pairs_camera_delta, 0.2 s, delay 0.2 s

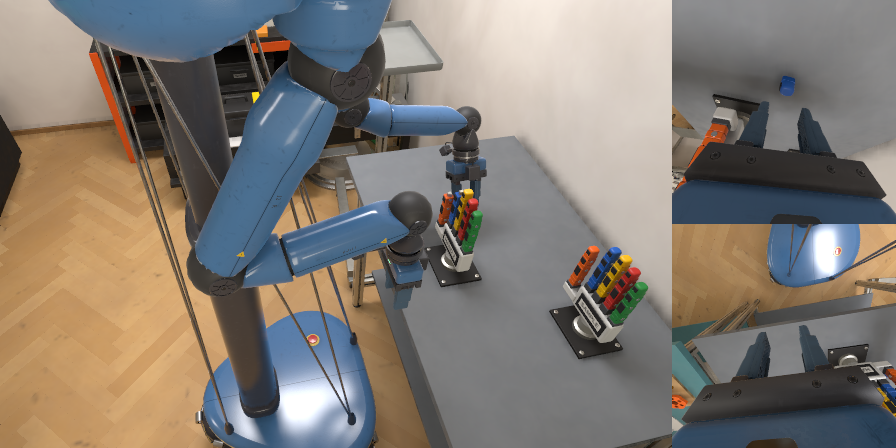R 121 138 957, -1 70 72, -22 -70 68, 43. L 355 -57 1304, 10 92 38, 96 -19 20, 42. Base. Camera 1770, 1 -70 -72

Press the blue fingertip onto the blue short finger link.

R: position x=+0 y=+0 z=+0 | L: position x=-1 y=+15 z=+15 rotation rx=+0.0 ry=+0.0 rz=-0.1 | base forward=+0 left=+0 turn_left=+0.0
